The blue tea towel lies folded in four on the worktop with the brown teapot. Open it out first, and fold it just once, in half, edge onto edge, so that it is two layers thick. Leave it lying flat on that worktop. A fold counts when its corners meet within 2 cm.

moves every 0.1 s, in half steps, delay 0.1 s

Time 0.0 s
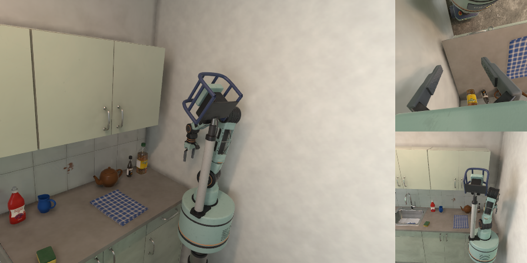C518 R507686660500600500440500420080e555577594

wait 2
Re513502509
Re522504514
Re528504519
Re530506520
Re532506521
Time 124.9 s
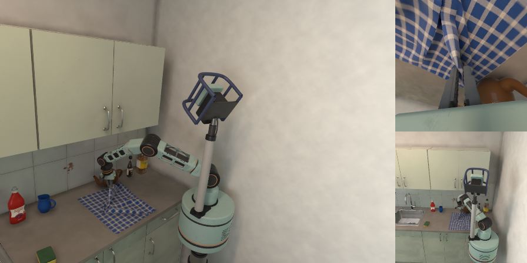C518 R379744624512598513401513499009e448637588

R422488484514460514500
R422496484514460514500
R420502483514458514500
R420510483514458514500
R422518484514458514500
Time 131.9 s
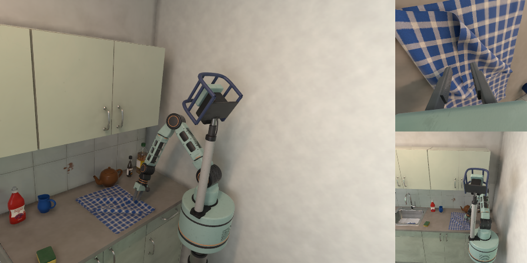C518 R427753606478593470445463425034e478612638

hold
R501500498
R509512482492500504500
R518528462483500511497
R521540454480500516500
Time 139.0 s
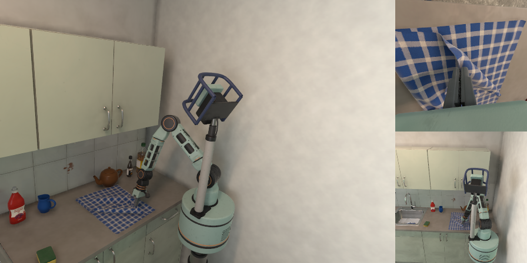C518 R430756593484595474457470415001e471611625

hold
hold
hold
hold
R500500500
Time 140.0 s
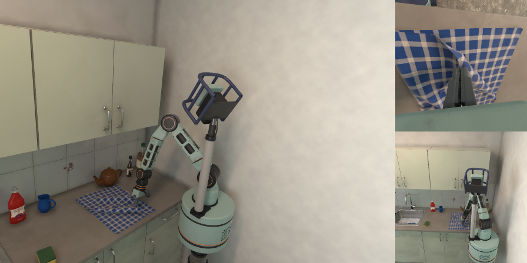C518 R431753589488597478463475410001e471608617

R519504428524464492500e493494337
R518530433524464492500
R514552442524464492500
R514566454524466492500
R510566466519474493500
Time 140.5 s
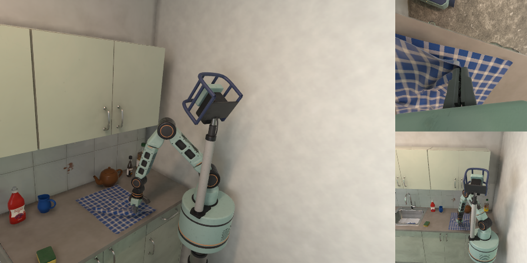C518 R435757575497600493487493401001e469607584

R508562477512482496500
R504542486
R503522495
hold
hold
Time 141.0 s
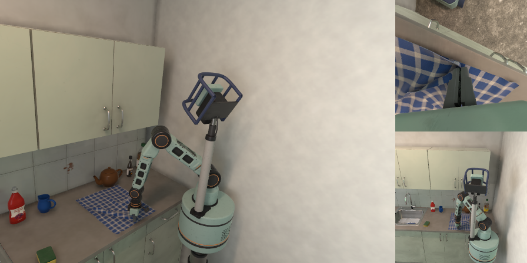C518 R436767571500600500497500400001e464616571

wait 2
R500496500500500500523
R500492500
R500488500
R503486499
R504474498
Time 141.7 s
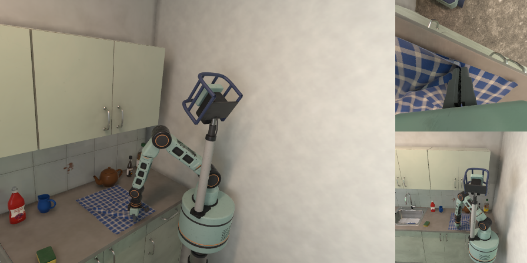C518 R436766571500600500497500400006e464616571

R507458497
R505446496
R504444498
R501460498
R500478500
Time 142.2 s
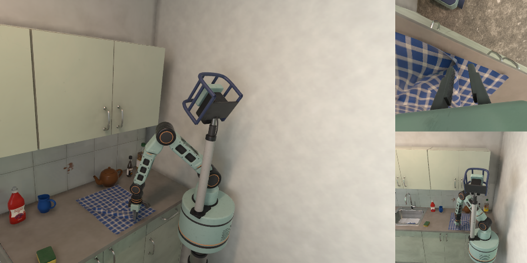C518 R437758570500600500497500400024e470609570

hold
hold
hold
R482488519500512500500
R465476539500524500505
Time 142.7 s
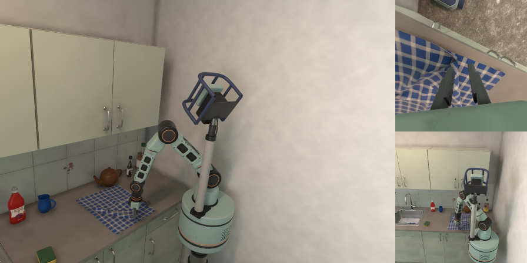C518 R437755570500600500497500400024e472607570

R448472557500534500500
R444476563500536500509
R442482562500538500500
R440486566500538500500
R438490565500536500500
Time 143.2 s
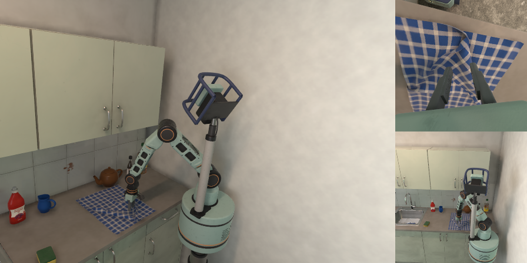C518 R424750583500600500471500404033e470607576

R442496562500534500500
R460498543500524500500
hold
hold
hold
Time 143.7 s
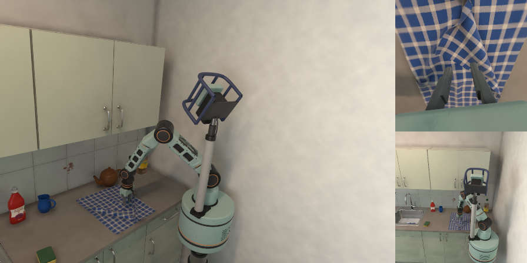C518 R417750592501600500456500410033e467610579

hold
R508502506496514507500
R516504508490526512500
R523508513485536516500
R523508515483538518500
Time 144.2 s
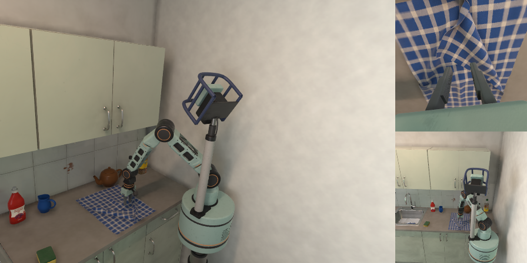C518 R418750593496600497448495415033e467609581

R524508514483538518500
R524508514483538518500
R524508514485538516500
R522508514485536516500
R520508513486534514500
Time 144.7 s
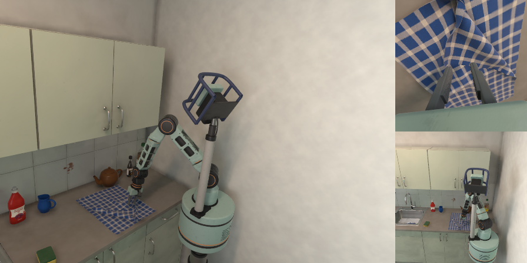C518 R423752596482598488428478434033e470606601

R522508514486532514500
R520510513486532514500
R519512510485534516500
R515510510485532516500
R508504506490522512500
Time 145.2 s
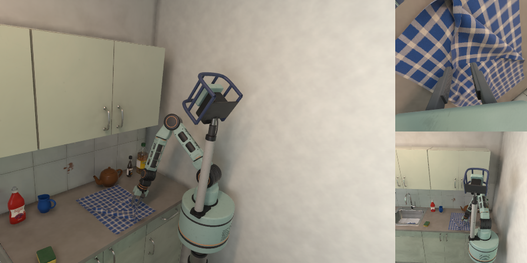C518 R427755598468594485417465456033e474612633

hold
hold
hold
hold
R504518491500510500500
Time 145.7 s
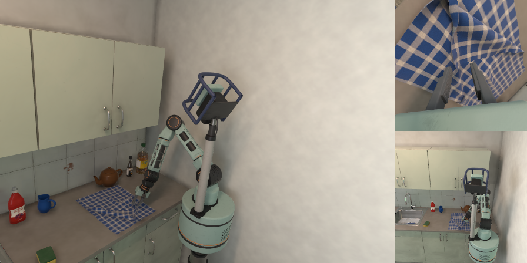C518 R428755599463592484416460463033e478617646

R508534481500520500500
R509542479500520500500
R506538487502514501500
R503530495
R499524497
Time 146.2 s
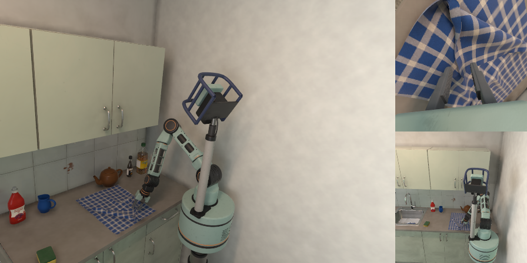C518 R429762596462592488413460472033e473626648

R492516497
R486508496
R481502492
R480500494500500500491
hold
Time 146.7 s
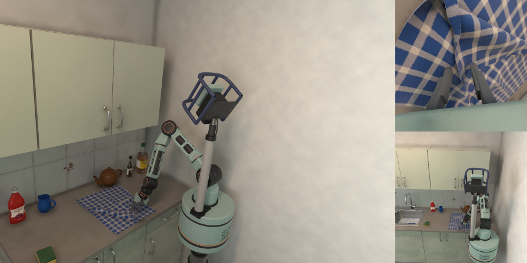C518 R427765595461592489413460472033e470629648

R496502499500500500483
R503506499
R506510502500500500493
R508512503
R509512504500500500491
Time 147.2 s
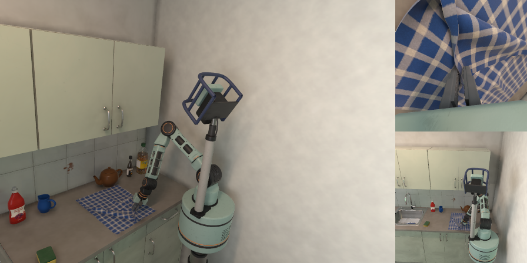C518 R426766595461592489413460472009e469631648

R511512502
R511512502
hold
R503504502
hold
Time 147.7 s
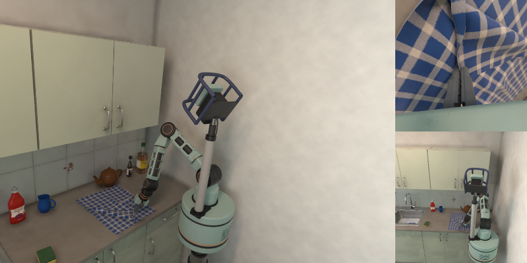C518 R428768596461592489413460472002e469633650

hold
hold
R499482494500494500500
R496466488503488499500
R494456484507476500500
R493458481511466498500
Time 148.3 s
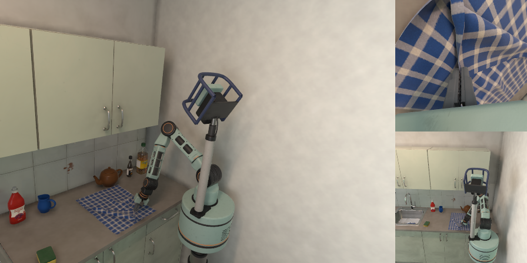C518 R427764594462592488415460466002e470628646

R494462479513460499500
R496466481513460499500
R497476486510470499500
hold
hold
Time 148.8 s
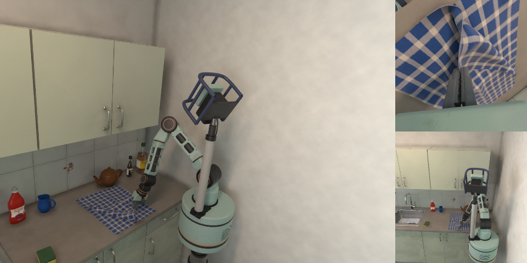C518 R426758591466593486425464444002e470617633

hold
hold
hold
R498490492506486499500
R497480483508472498500
R495472475513460499500
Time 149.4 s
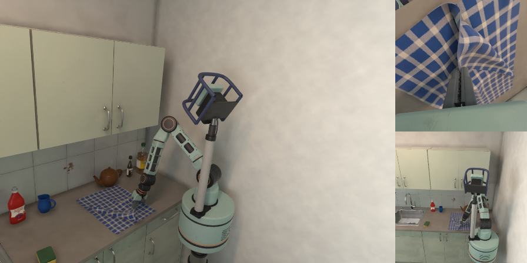C518 R426757591467593486428465440002e470616632

R495472471514456497500
R494474470516456498500
R492474468516458498500
R493476467516458498500
R494478465514456497500
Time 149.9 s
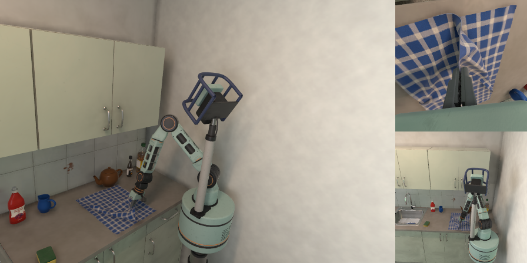C518 R425752584472595486449474418002e470607613

R494484465514456497500
R493486464513456499500
R494490462513458499500
R494492462514458500500
R495496461516456498500
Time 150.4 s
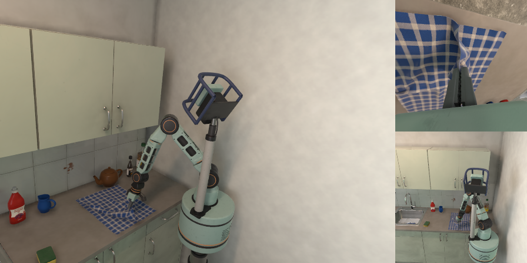C518 R423749577478597488478483404002e472603595

R495500461516456498500
R495504461514456497500
R494508462514458497500
R495510463514458500500
R495514463514458500500
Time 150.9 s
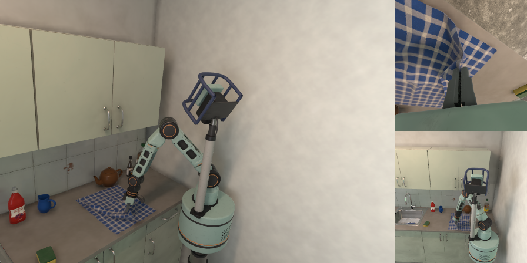C518 R422750569483598492509493401002e472604580

R497516465514456500500
R496518466514456497500
R498520467514456497500
R497524469513458499500
R497526472514458500500
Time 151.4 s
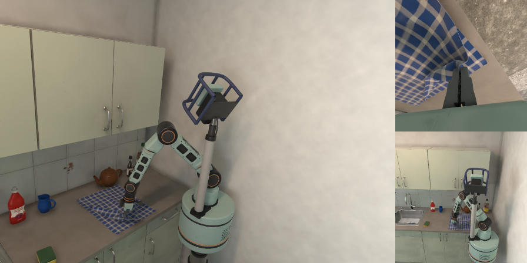C518 R421753561486599497540503408002e471608569

R497528472514456500500
R498528474514456500500
R498530477514456497500e494530455
R500532478513458499500
R500534478513462499500
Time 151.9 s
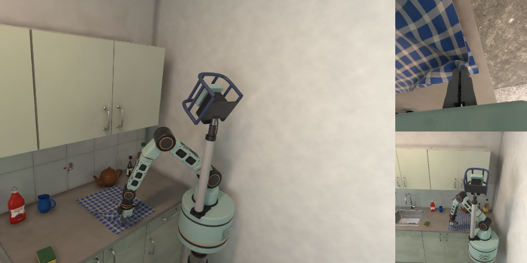C518 R420760556487599502567511426002e470614560

R500540478510472499500
R500542478
R501532484
hold
R501504498
